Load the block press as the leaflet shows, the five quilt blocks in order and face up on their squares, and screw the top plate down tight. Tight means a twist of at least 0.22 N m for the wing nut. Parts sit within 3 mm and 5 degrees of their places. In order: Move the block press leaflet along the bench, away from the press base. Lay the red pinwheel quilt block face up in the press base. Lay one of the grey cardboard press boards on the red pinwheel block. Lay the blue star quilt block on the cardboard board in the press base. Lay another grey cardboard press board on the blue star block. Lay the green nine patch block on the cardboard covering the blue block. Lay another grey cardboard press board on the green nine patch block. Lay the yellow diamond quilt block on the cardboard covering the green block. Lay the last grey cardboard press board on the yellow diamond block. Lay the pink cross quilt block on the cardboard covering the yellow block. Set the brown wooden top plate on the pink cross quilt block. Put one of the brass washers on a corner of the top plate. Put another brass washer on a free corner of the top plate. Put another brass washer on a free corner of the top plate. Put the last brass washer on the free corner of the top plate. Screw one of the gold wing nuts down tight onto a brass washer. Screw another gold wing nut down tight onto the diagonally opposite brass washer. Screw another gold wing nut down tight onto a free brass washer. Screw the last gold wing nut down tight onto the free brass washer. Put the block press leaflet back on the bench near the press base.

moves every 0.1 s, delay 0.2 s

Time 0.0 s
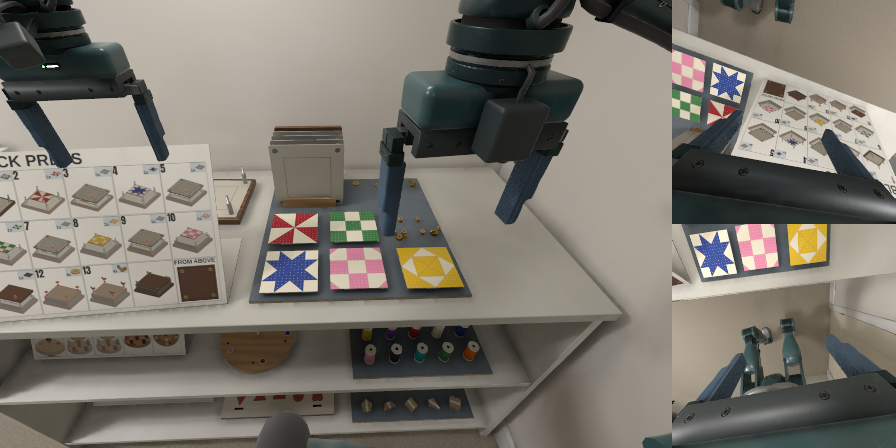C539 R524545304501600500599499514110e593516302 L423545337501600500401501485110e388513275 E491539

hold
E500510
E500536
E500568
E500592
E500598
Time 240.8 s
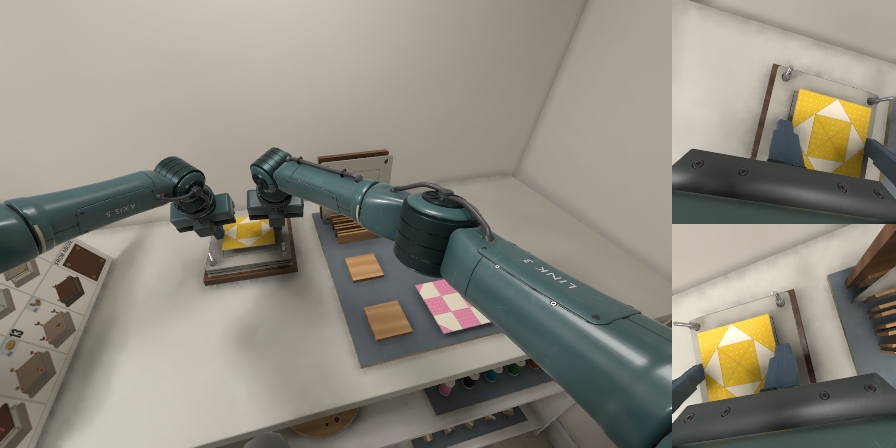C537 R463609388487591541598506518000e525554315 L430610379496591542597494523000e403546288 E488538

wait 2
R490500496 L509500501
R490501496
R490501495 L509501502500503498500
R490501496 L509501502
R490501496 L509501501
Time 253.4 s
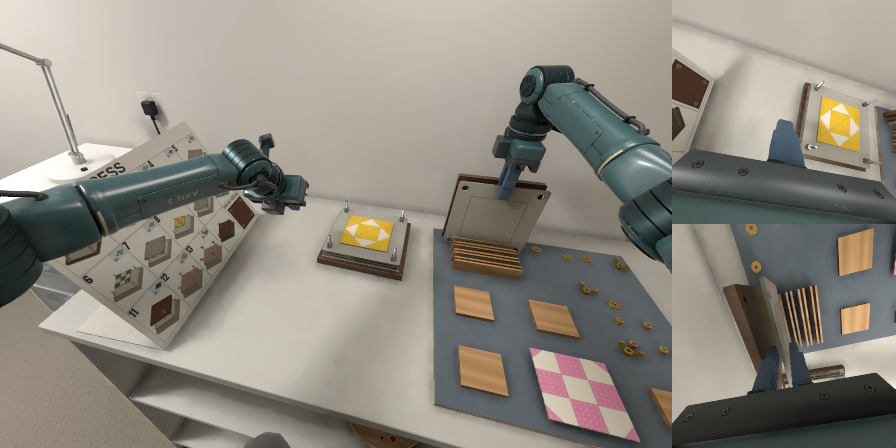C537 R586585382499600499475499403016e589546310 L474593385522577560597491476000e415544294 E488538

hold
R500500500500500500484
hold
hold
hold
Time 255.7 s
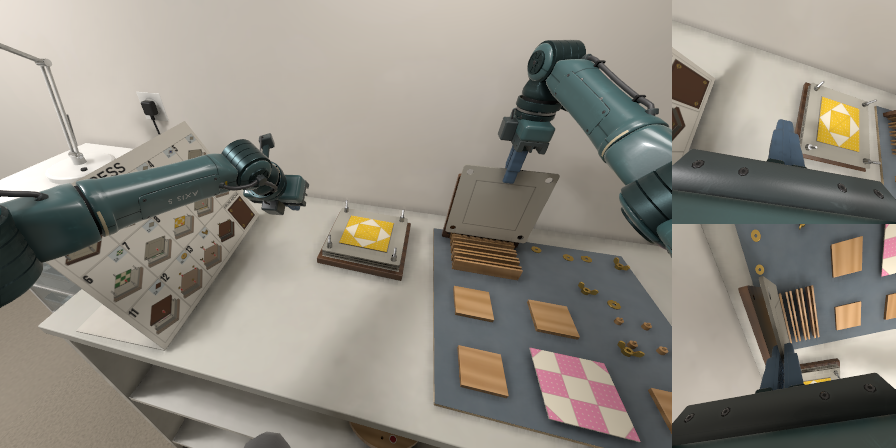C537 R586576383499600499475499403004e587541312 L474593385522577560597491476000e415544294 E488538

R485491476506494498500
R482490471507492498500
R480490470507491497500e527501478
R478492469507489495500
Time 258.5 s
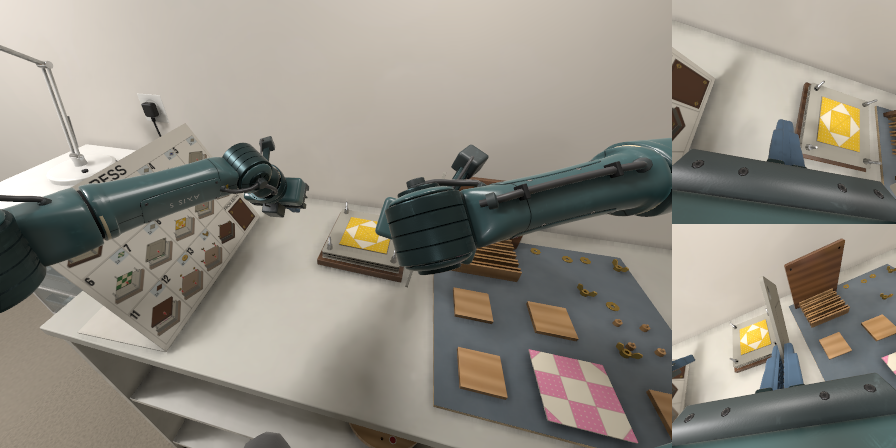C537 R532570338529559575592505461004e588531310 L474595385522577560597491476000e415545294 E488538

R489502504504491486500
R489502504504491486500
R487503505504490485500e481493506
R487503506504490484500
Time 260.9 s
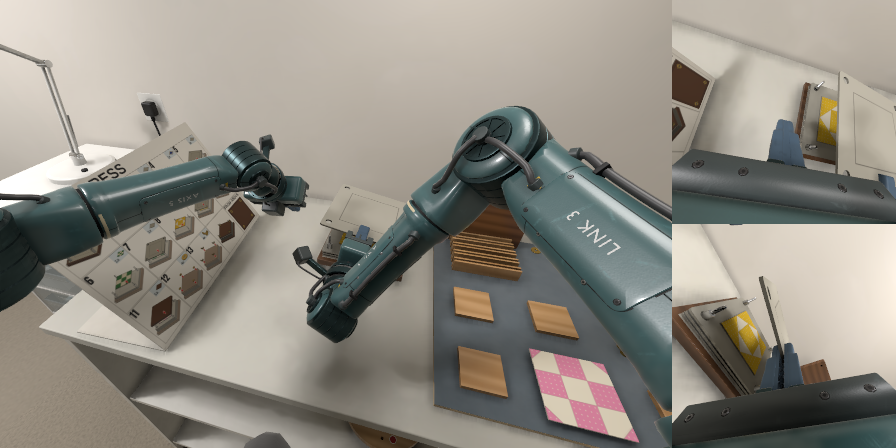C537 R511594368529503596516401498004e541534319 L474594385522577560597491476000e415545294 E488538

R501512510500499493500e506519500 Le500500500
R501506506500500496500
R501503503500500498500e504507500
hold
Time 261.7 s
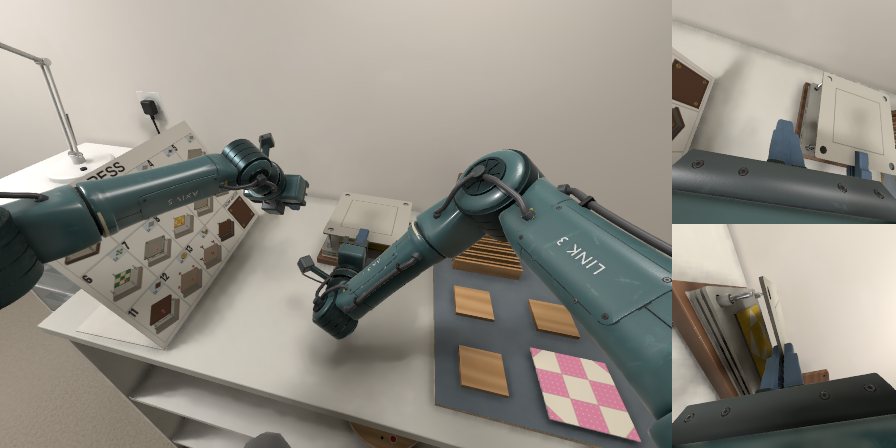C537 R511602374529500596500400500004e545545320 L474593385522577560597491476000e415544294 E488538

hold
R498501501
R497502503501501499500e501508499
R498503503
R500505502e504510500
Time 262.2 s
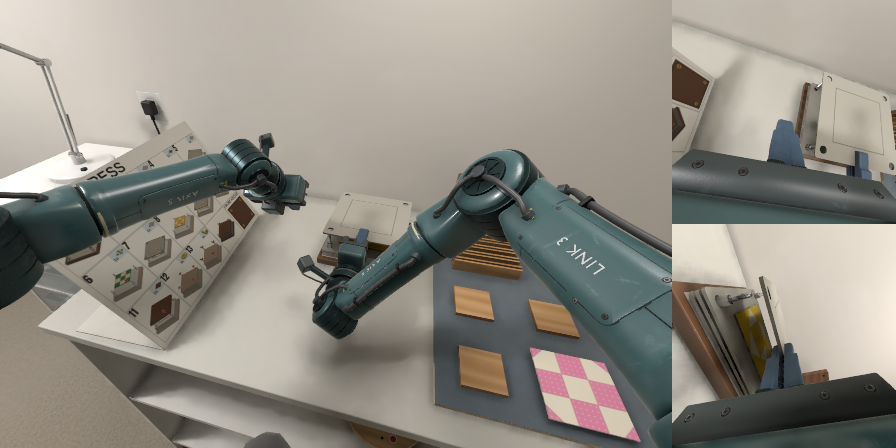C537 R511602374529500596500400499004e544545320 L474593385522577560597491476000e415544294 E488538

R499505500 Le500500500
R500505500e506510499
R500504500
R501507499e506511499
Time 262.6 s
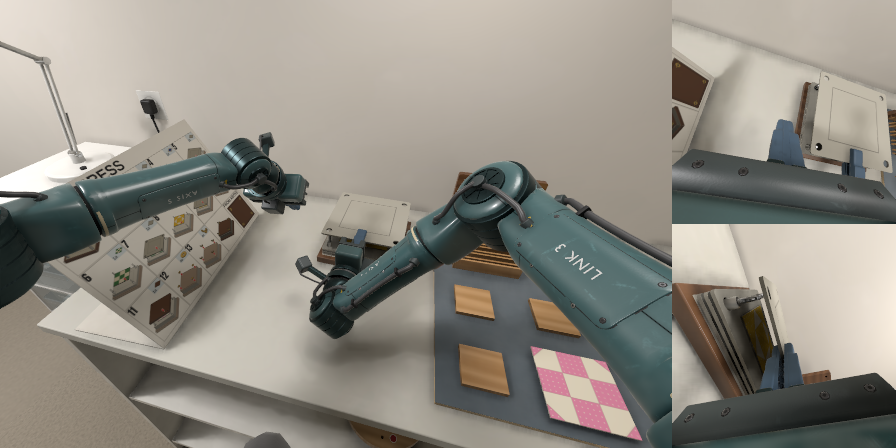C537 R511603375530499595500400499004e545548320 L474593385522577560597491476000e415544294 E488538

R500505500500499501500
R500505500499500501500e506508499
R499504500
R500505500e505508498
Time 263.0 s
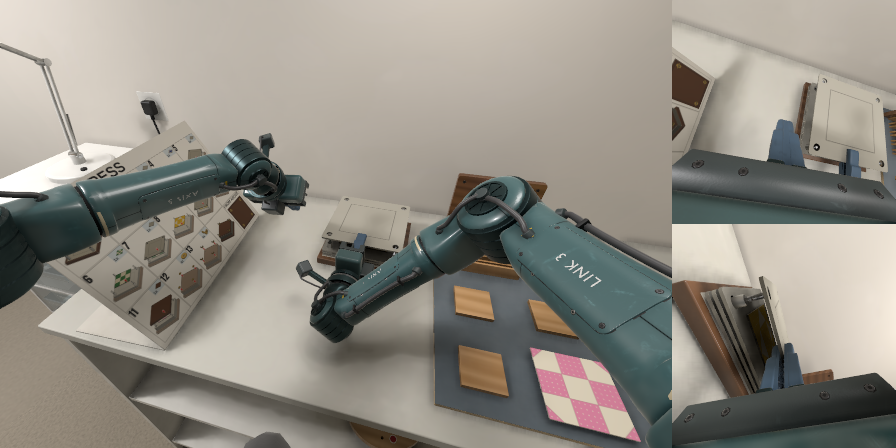C537 R511606375530499595500400499004e547553319 L474593385522577560597491476000e415544294 E488538

R500504500500500500500
R501504500499500500500e506507499
R500503500
hold
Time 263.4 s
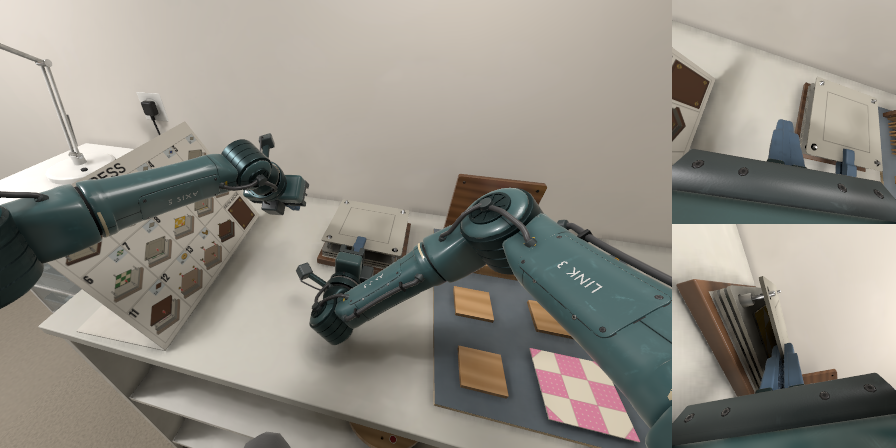C537 R511608375530500595501400500004e549557319 L474594385522577560597491476000e415544294 E488538

hold
hold
hold
hold
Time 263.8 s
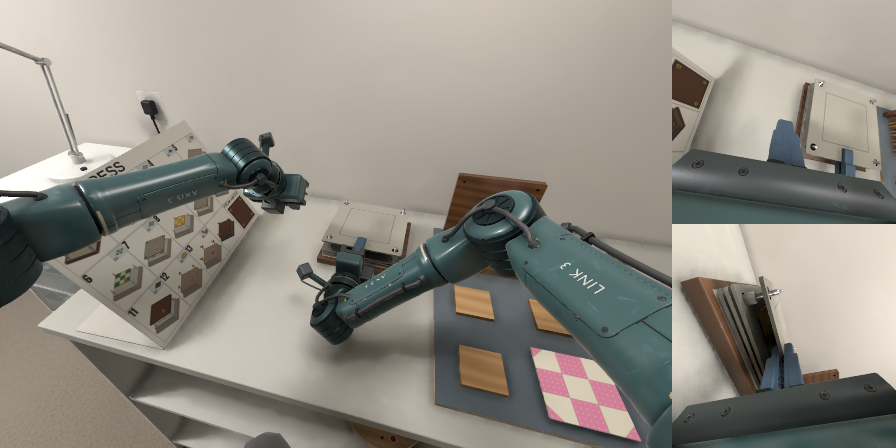C537 R511608375530501595501400501004e550557318 L474593385522577560597491476000e415544294 E488538

R500500500e504503499
R500501500499500500500
Re506506498
R499501500
R500501500500500501500
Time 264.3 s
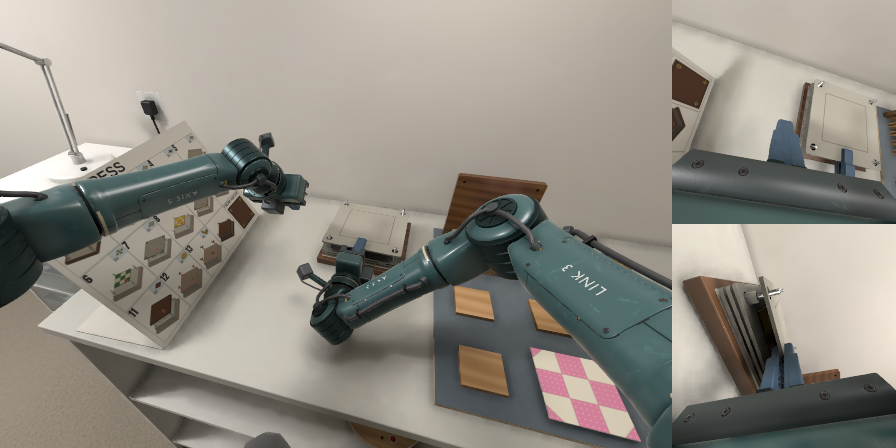C537 R511609375530502595501400502004e551558318 L474593385522577560597491476000e415544294 E488538

R500501499
R501501500499500500500
hold
hold
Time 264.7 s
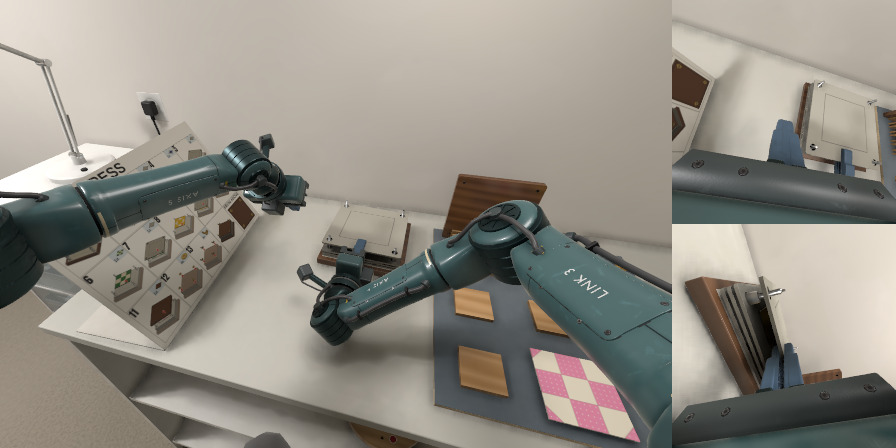C537 R511610375530503595502400503004e552560318 L474594385522577560597491476000e415544294 E488538

R500500500500500500500
R499501501
R499502501499500501500
R500500500500500500500
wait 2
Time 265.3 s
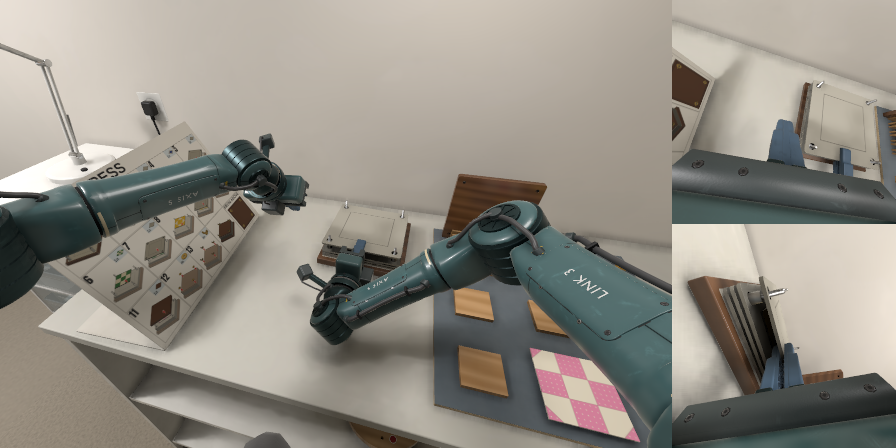C537 R511611375530505595502400504004e552560318 L474594385522577560597491476000e415544294 E488538

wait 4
R500500500500500500500
hold
R500501500499500501500
hold
R500501500
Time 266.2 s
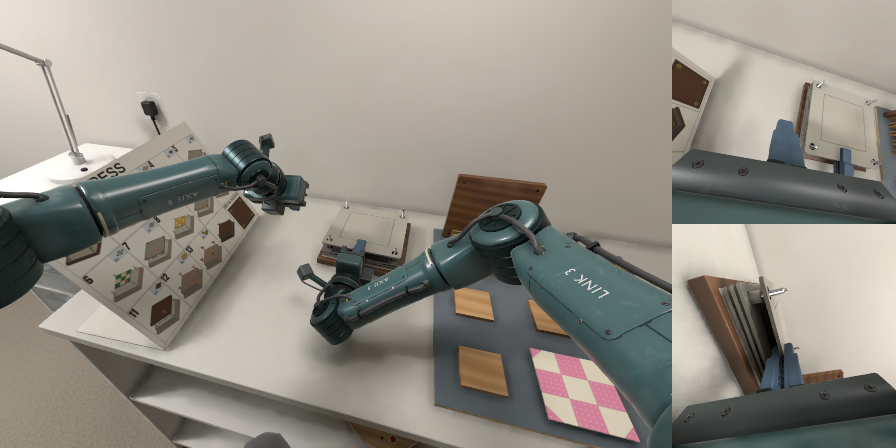C537 R511611375530505595502400504004e552560318 L474594385522577560597491476000e415544294 E488538

R500501500
hold
hold
R500500499500500500515
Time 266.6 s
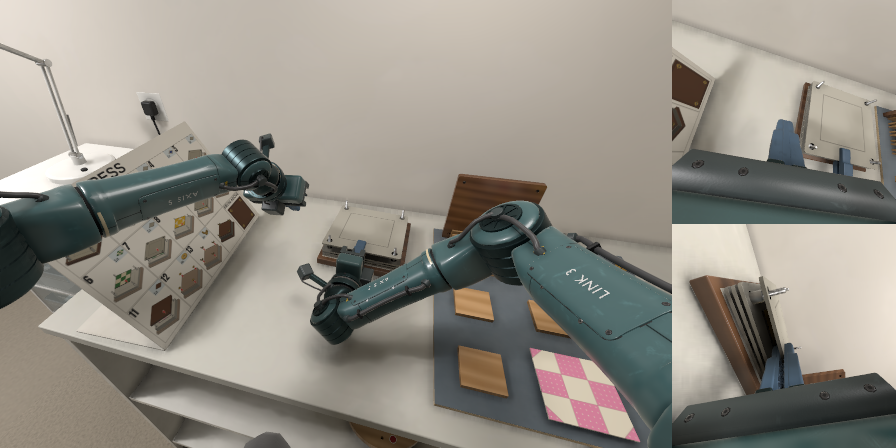C537 R511611375530506595502400505004e553560318 L474594385522577560597491476000e415544294 E488538

R500500499499500500505
R500500500
hold
R500500500500500500506
hold
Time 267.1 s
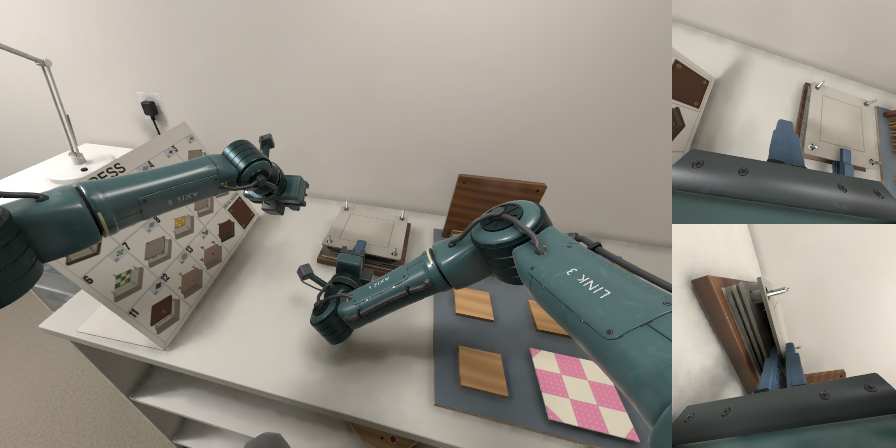C537 R511611375530507595502400506008e553560318 L474594385522577560597491476000e415544294 E488538

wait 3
R500502499
R499502497
R498502494
R497502489
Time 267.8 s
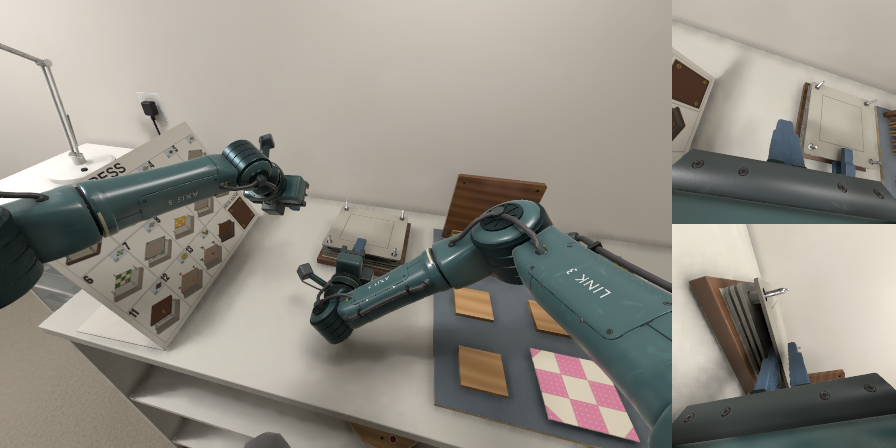C537 R511611375530506595502400506013e553560318 L474594385522577560597491476000e415544294 E488538

R496502485
R495502483
R495501484
R495501485
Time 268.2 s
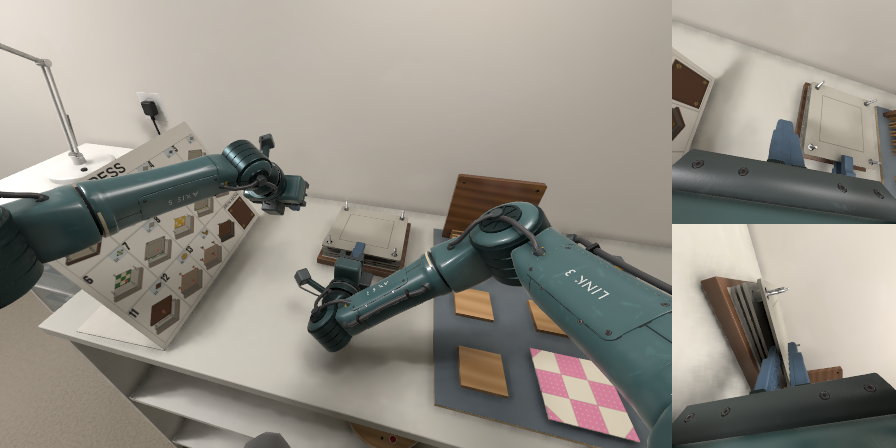C537 R510611371530506595502400505013e553561318 L474594385522577560597491476000e415544294 E488538

R496500488
R498499493
R499500497
hold
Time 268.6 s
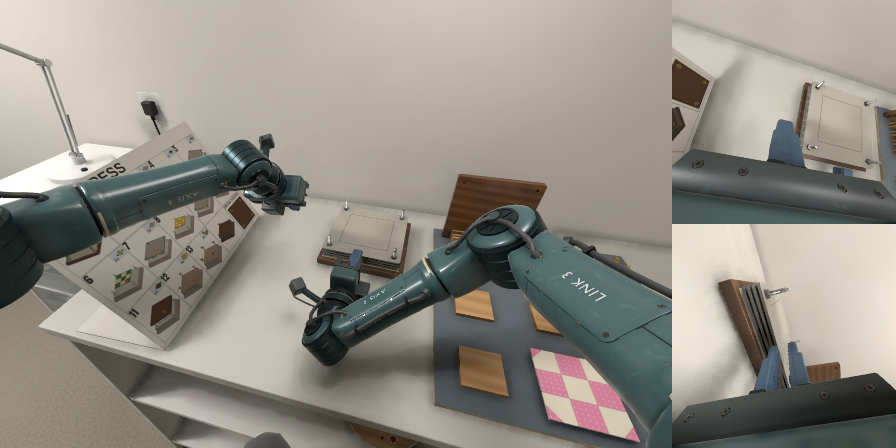C537 R508611366530507595502400506014e552562317 L474593385522577560597491476000e415544294 E488538

hold
R501500500500500500487
R502499498500500502500 L501500499
R504497496498500504500 L501500498
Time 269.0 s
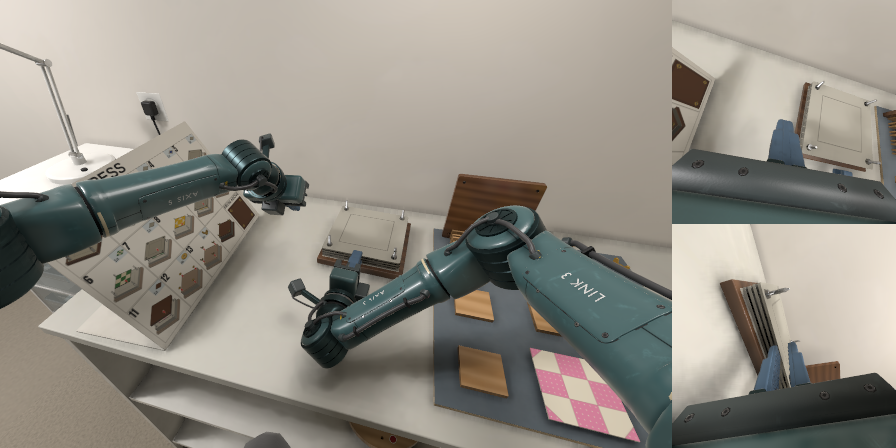C537 R508611365530507595502400506013e552562317 L474593385522577560597491476000e415544294 E488538

R508495494496501507500 L502500497
R511494492495501510500e518491501 L503500497
R513493489494501512500 L504500496
R515492487493502514500 L504500494
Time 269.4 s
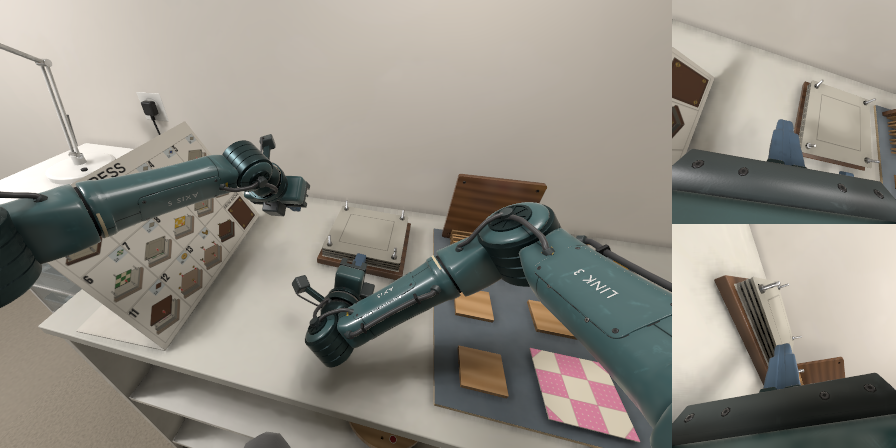C537 R510609363530513595510401510000e555561318 L475594385522577560597491476000e415544294 E488538

R517491485493502515500 L504500494
R517490484493502516500 L505500493
R517492485492503516500 L508501491499499500500
R517495486492504515500 L508501489
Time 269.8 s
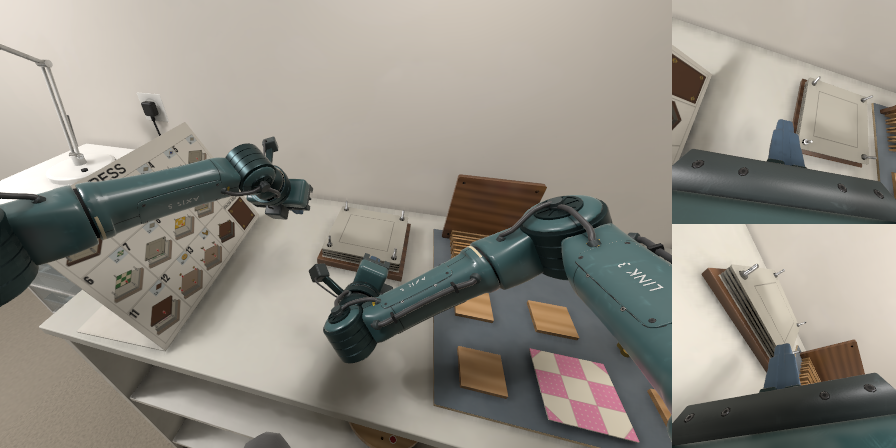C537 R517606357527528592531407519000e567557317 L477594382522577560597491476000e414544293 E488538

R517498487492505514500e527494492 L511502486498498500500
R517500488492506514500 L512503484497497500500
R517502489493506513500 L515503482497496501500
R517504489493507513500 L516504480497496501500
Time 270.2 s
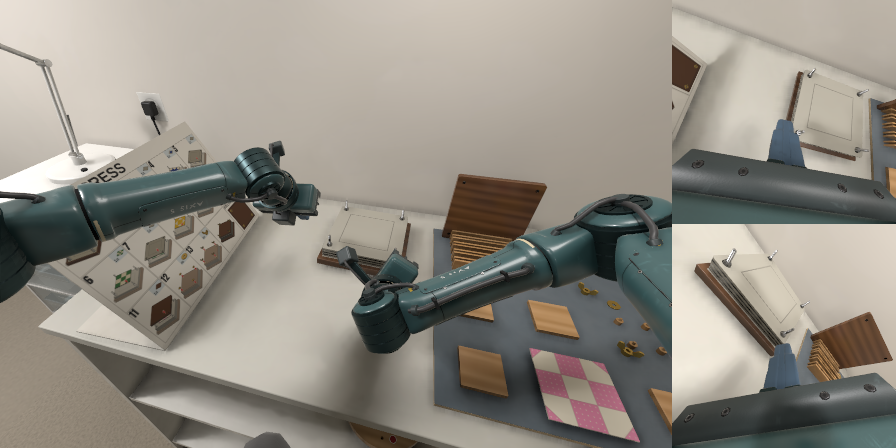C537 R525604351524545586553420528000e580554313 L481594377521578559597490479000e414543293 E488538

R517504489492507513500 L518505478496496500500
R517503489491508514500 L518506478496496500500
R518503489491508514500 L519505478496495501500
R519503489492508514500 L518505479496495501500
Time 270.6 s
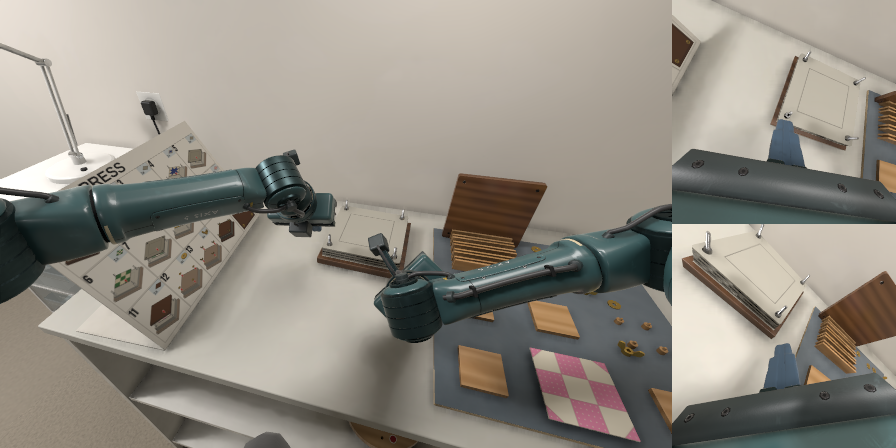C537 R532605346522559577570435530000e591554308 L488596368517581556598490485000e417542294 E488538

R517503489492507514500 L517504480496496500500
R516503489492507513500 L516504481496496500500
R516502489492507513500 L516504480496496500500
R516502489492507513500 L516504479496496500500e513497503
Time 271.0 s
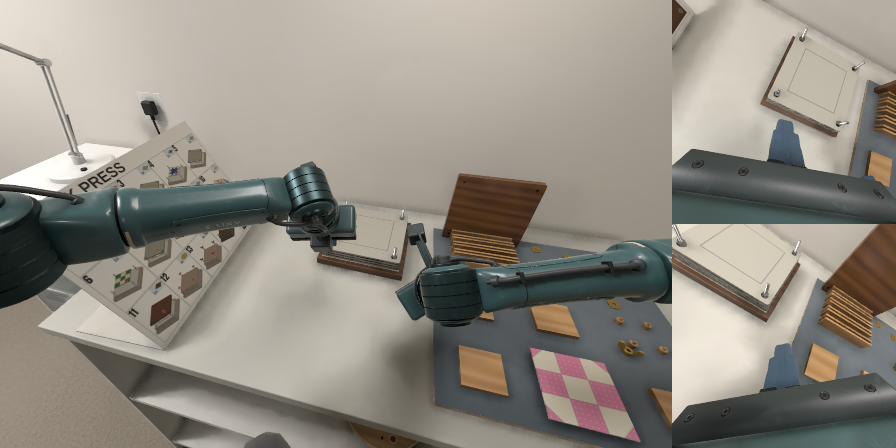C537 R540606342516573567585455528000e603552299 L495598359512584553599490492000e421542295 E488538

R517502489492507513500e523488473 L517504478496496501500
R517502488492507514500 L518504477496495501500
R517502488492508515500 L519505477497495500500
R517503488491508514500 L518506477496496500500
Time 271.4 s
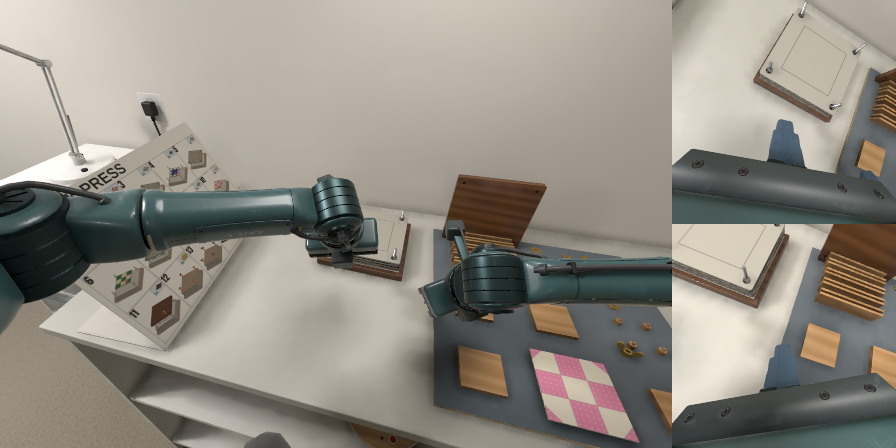C537 R547609337508582556595476522000e613551289 L503601350508587549600491499000e427543297 E488538

R516502489492507513500 L518505479496496501500
R515502491493506512500 L518506479497496501500
R515504492495505509500 L520509479498497500500
R515506493496503506500 L522512479498498500500
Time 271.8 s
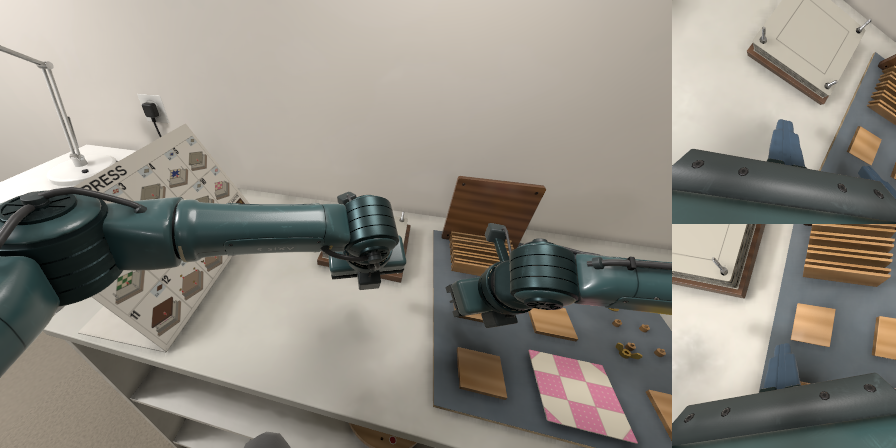C537 R555610332496589546599498513000e622546275 L511603340505589544599492506000e434543297 E488538

R514508494497502504500e506499482 L524518478
R513510496 L526522477
R512510497 L525521478
R510508498 L522518482
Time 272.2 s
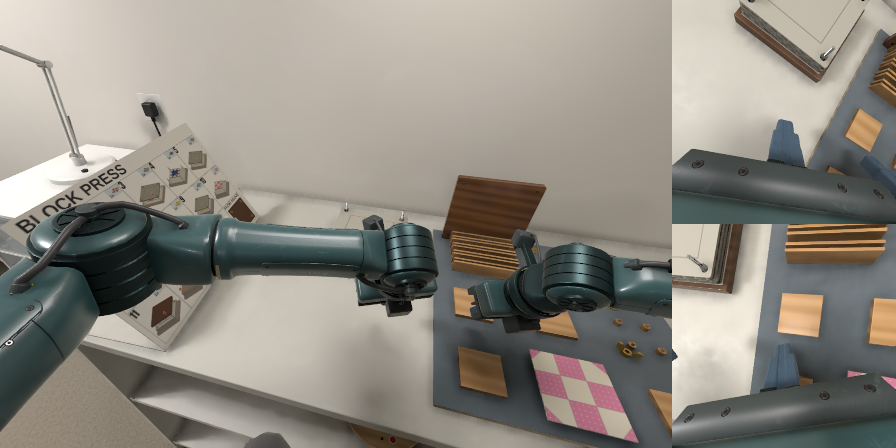C537 R561612329490591541599508508000e626542266 L520609331503590542599492509000e443546297 E488538

R507507499 L516513487
R504505500 L510509492
hold
L501501499
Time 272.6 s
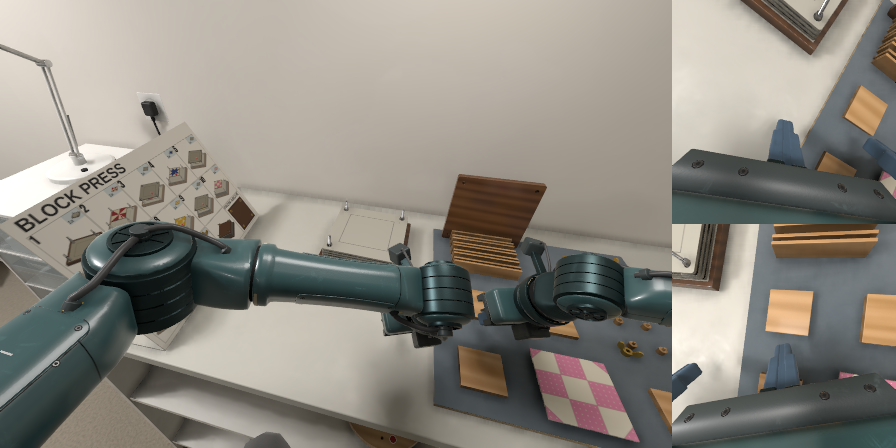C537 R564616328490591541599508508000e627542262 L529615324503590543599492509000e452551296 E488538

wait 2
R500500500 B500499496
B499496483
B497492466
B496488450
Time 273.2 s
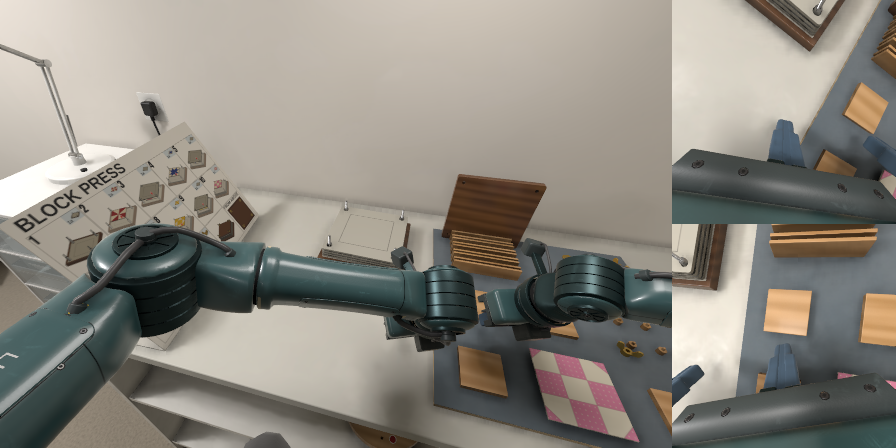C537 R565616328490591541599507508000e627542262 L529616323504590543599492509000e453552295 E488538

B495486439
B495485434
B495485435
B496486441
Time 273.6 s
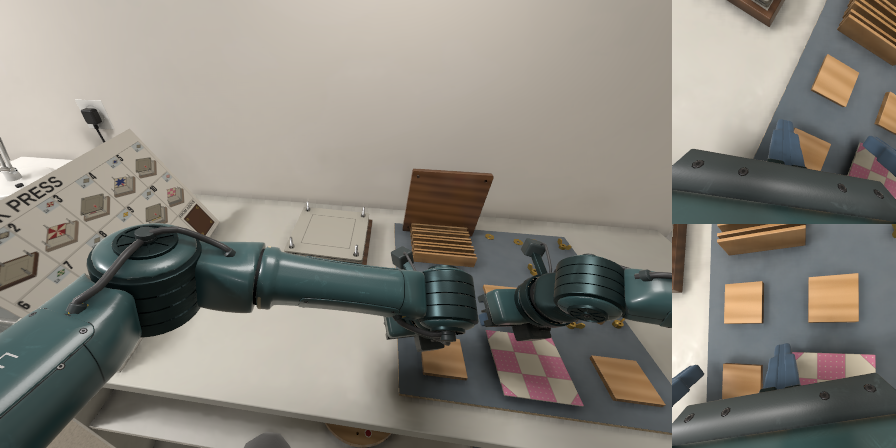C537 R565616328490591541599507508000e627542262 L529616323504590543599492509000e453552295 E488538

B496489452
B497493467
B499497486
hold
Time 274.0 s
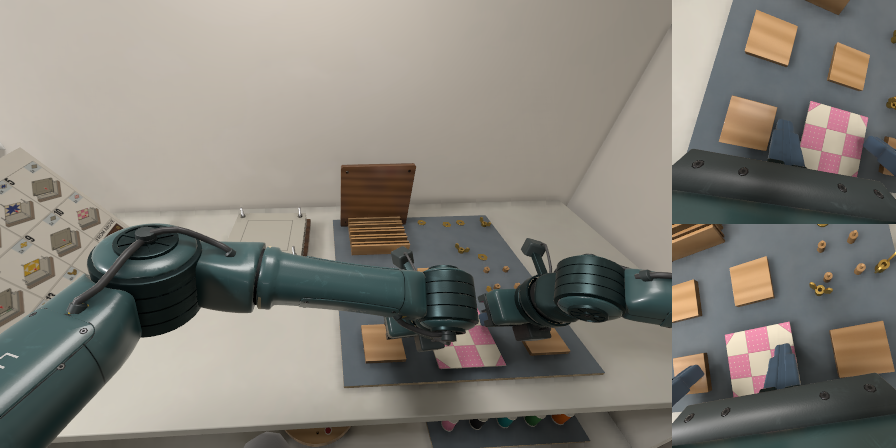C537 R565616328490591541599508508000e626542262 L529616323503590543599492509000e453552295 E488538

hold
hold
hold
hold
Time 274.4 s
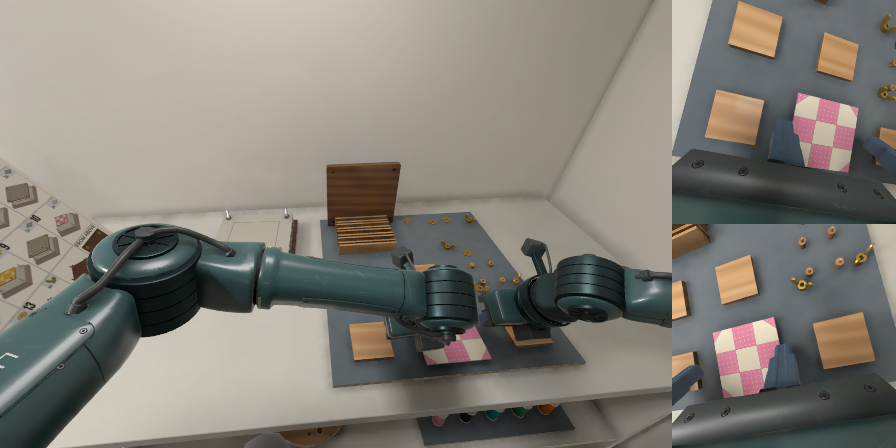C537 R565616328490591541599508508000e627542262 L529616323503590543599492509000e453552295 E488538

hold
R501501500 L501501500
R501503500 L501503500
R502505500 L502505500
R502505500 L502507500
R502505500 L502507500
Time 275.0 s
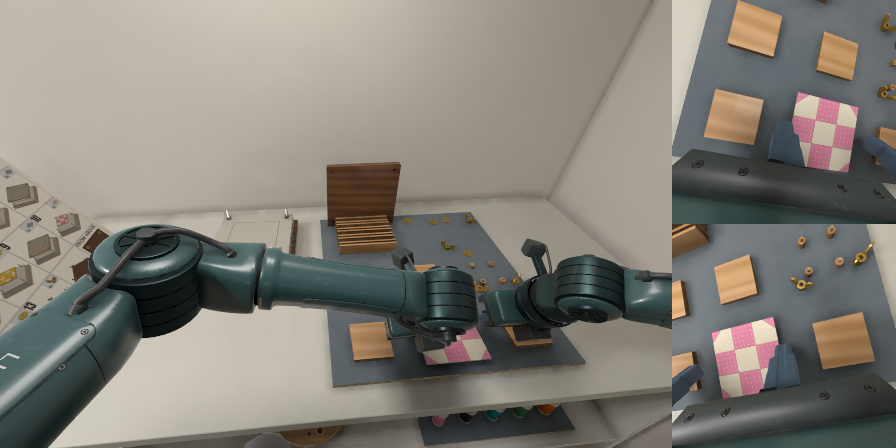C537 R565616328490591541599508508000e627542262 L530616324504590543599492509000e453552295 E488538

R502506499 L501507501
R501506499 L501506501
R501506500 L501506500
R500506500 L501507499
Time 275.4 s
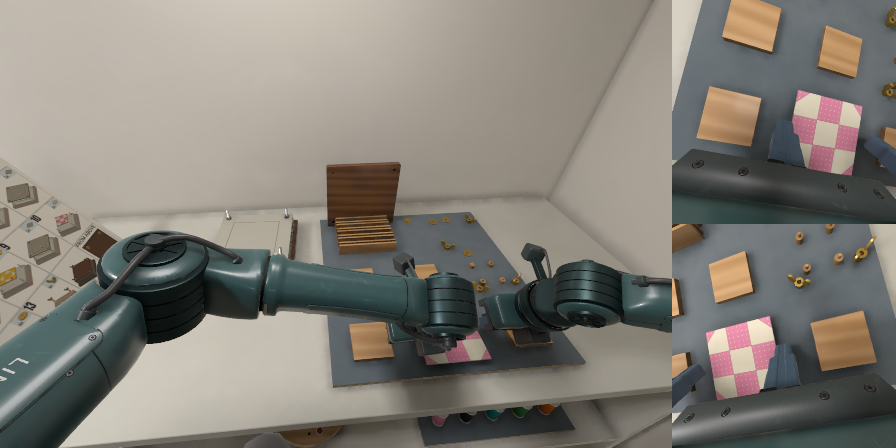C537 R566619328490591541599508508000e627542262 L530619324503590543599492509000e455553295 E488538

R500507500 L501507500
R500506500 L500506500
R500504500 L500504500
hold
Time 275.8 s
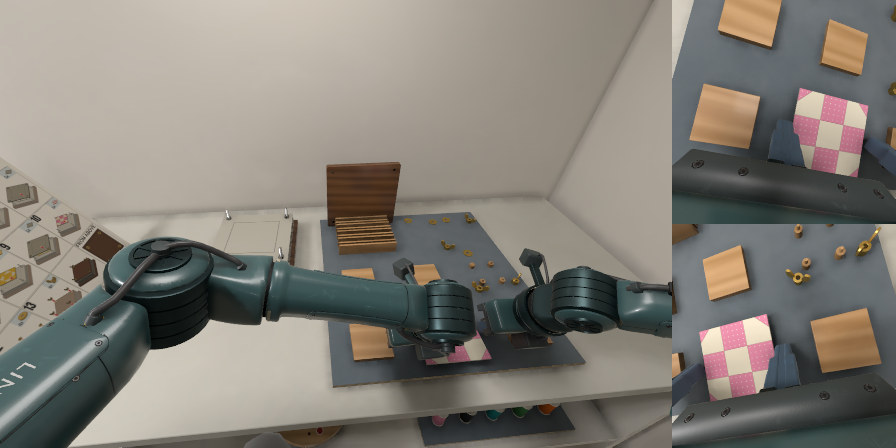C537 R566621328490591541599508508000e626543263 L531622324504590543599492509000e455555294 E488538

L500500500
hold
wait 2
R498500500 L502500500
R495500500 L505500501
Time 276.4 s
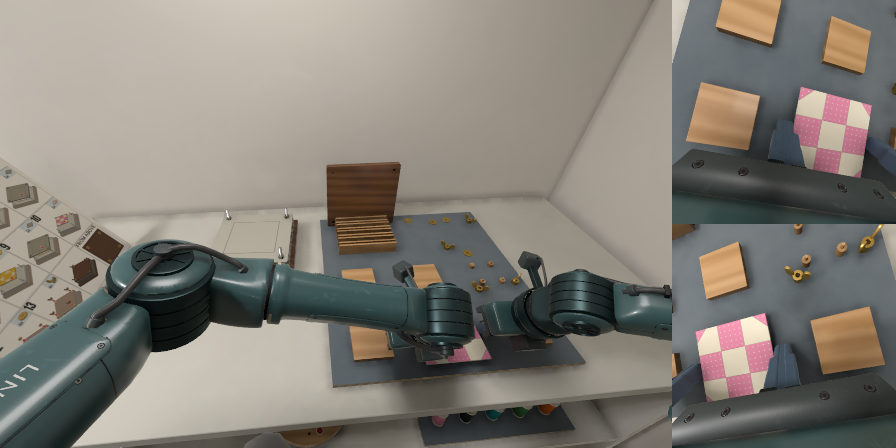C537 R566622328490591541599508508000e626543263 L531623324504590543599492509000e455556294 E488538

R494500499 L506500501
R493500499 L506500500
R492500499500499501500 L507500500500500499500
hold
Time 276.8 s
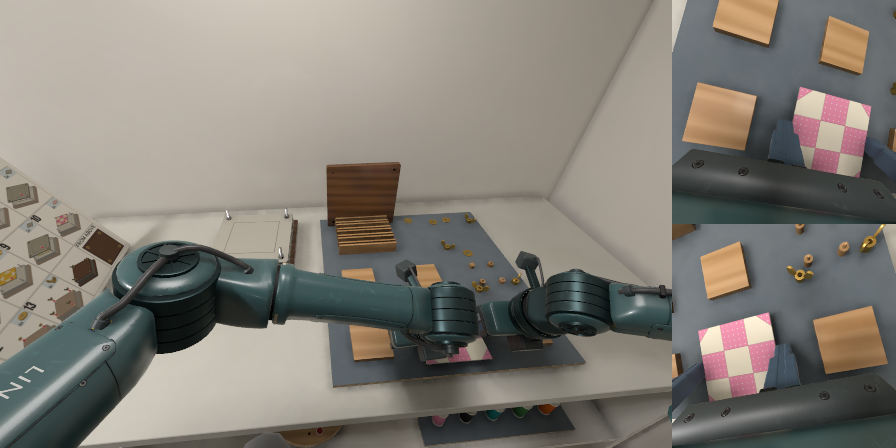C537 R565623328491591541600507507000e626543264 L532623324503590543599493509000e457556294 E488538

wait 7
R492499499
R492498499 L507499499
R492496499 L507497499
R492495499 L507494498
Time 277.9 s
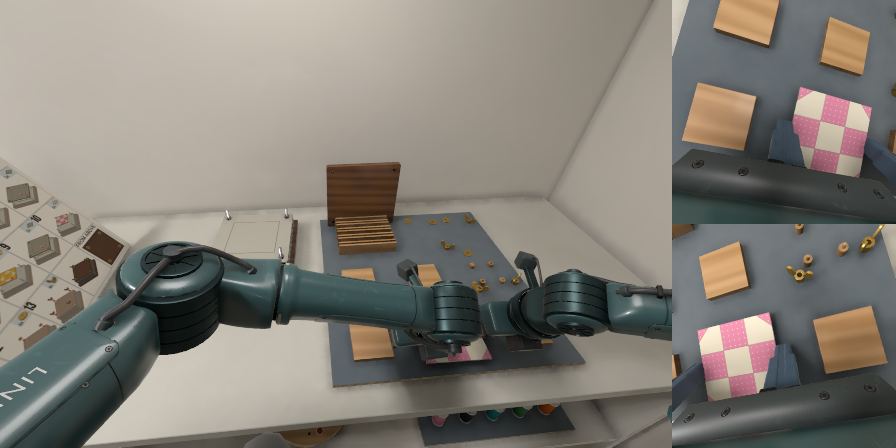C537 R565622328492591541600506507000e626544265 L532623324502590543599494510000e458556294 E488538

R492493498 L506492498
R492492498 L506491498
R491493499 L505492499
R490493501 L504493501
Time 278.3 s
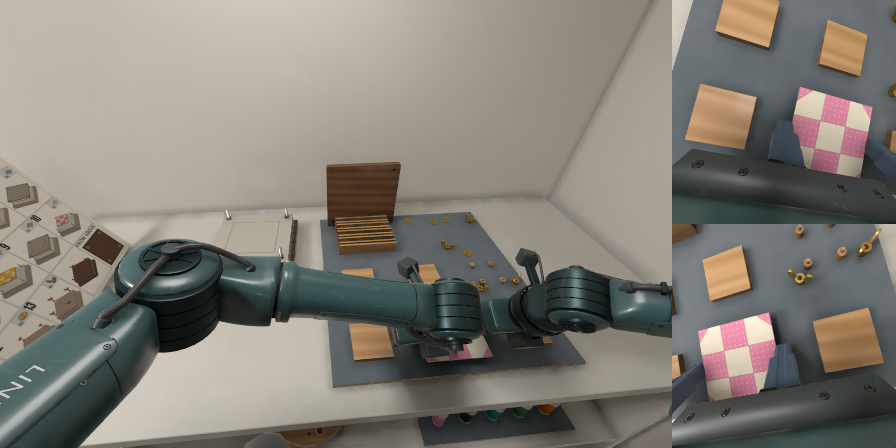C537 R565621328492591542600506507000e626543264 L532622324501590543599494510000e457555294 E488538

R487494502 L502493502
R485495503 L499494503
R483496503 L497495504
R483497504 L497496504
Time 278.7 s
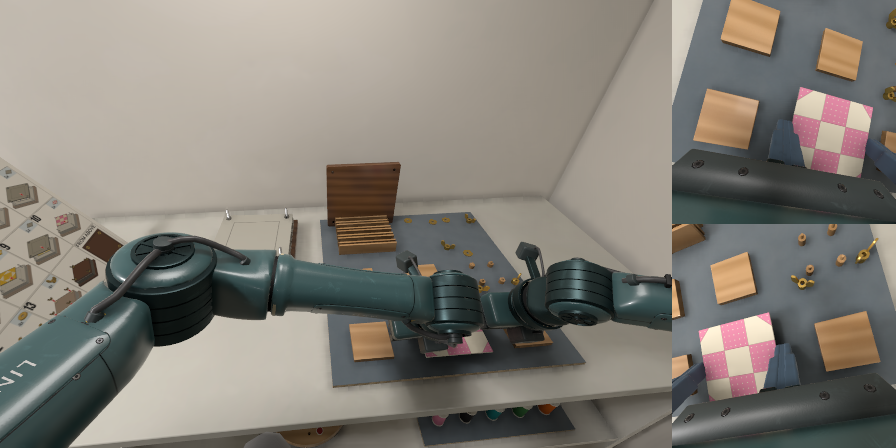C537 R564618329492591541600506507000e626543265 L531619325501590543599494510000e456553295 E488538

R483497504 L497496504
R484496504 L497496504
R484496504 L497496504
R484497504 L496496504
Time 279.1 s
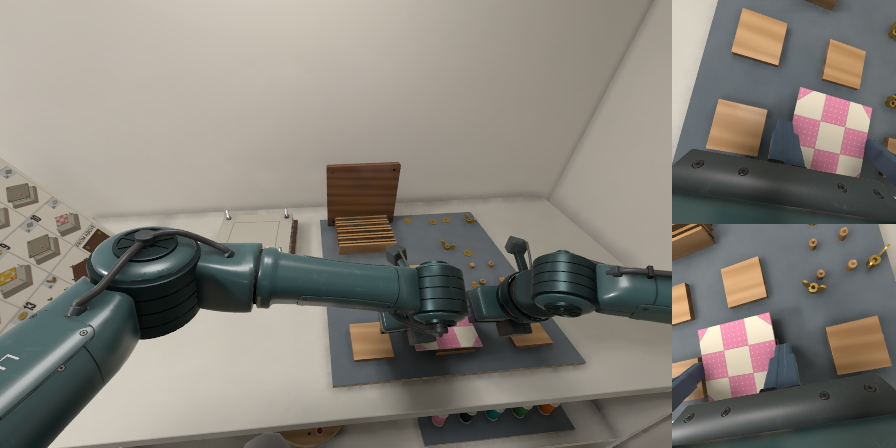C537 R560617331492591541600506507000e624545269 L527618327501590543599494510000e452552296 E488538

R483497504 L496496504
R483497504 L495497504
R484496505 L495496504
R484496505500499502500 L496496505
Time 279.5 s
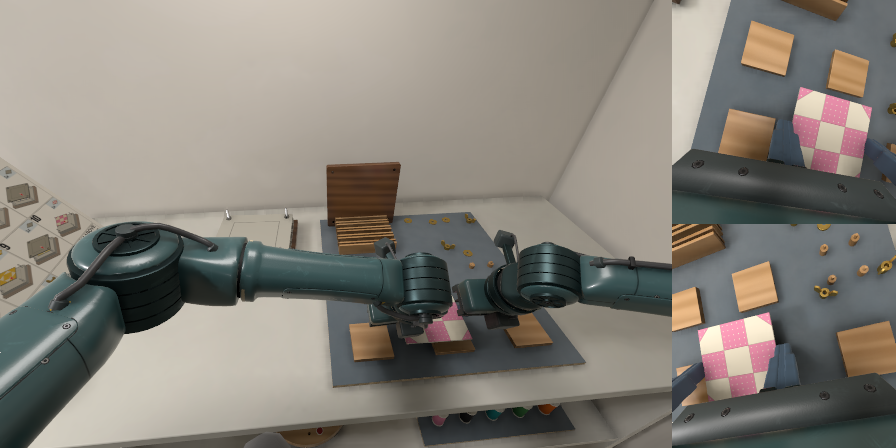C537 R556615333492591541600506507000e623546273 L523616329502590543599493510000e448551296 E488538

R485496504 L496496505
R485497504 L496496504
R485497504 L496496504
R484497504 L496496504
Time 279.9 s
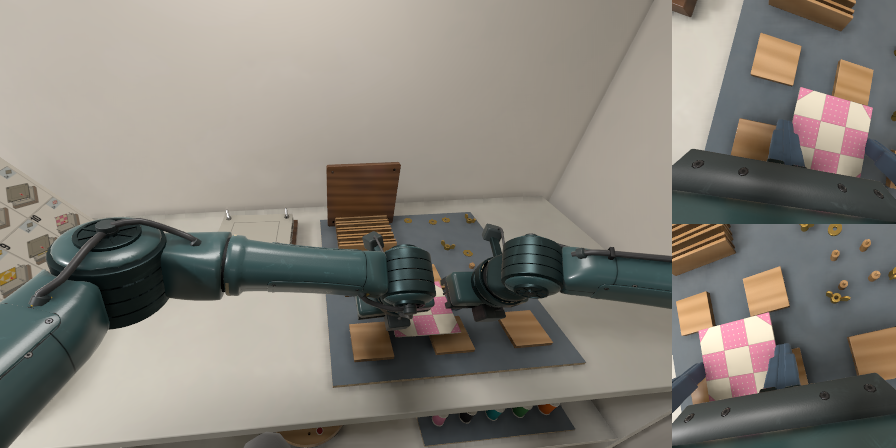C537 R552614336492591541600506506000e620547278 L518615332502590543599493510000e444550297 E488538

R484497504 L496496504
R484496504 L495496505500502498500
R485496505 L495497505
R484496505 L495497505
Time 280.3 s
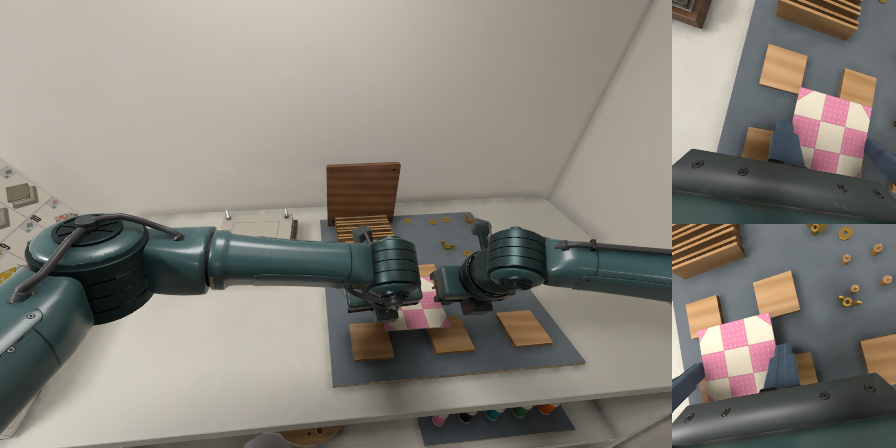C537 R548613338492591541600506506000e618549282 L514614334502590543599493510000e440549297 E488538

R485497504500499502500 L496496504
R485497504 L496496504
R485497504 L496496505
R485497504 L496496505
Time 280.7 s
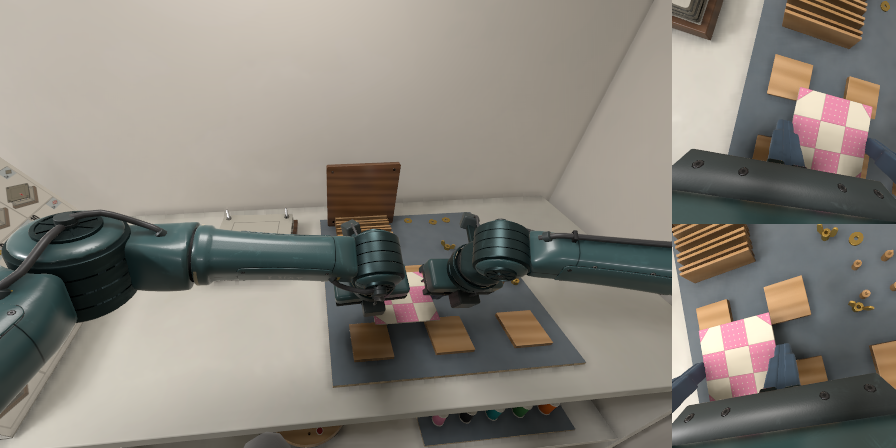C537 R543612340492591541600506506000e615550286 L510613336502590543599493509000e436549297 E488538

R485496504 L496496504
R485496505 L496496504
R484496505 L495496505
R484497505 L495496505
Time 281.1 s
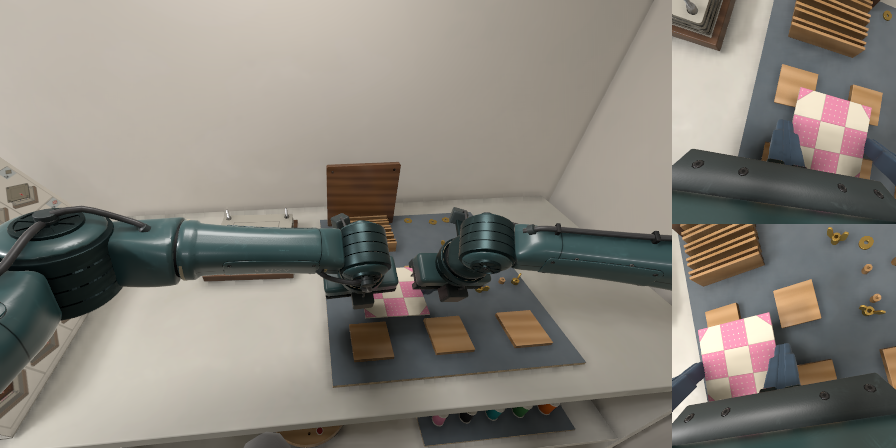C537 R539611342492591541600506506000e612551290 L506611339502590543599493509000e433548297 E488538

R485496504 L495497504
R485496504 L496496504
R485496505 L496496505
R485497505 L496496505
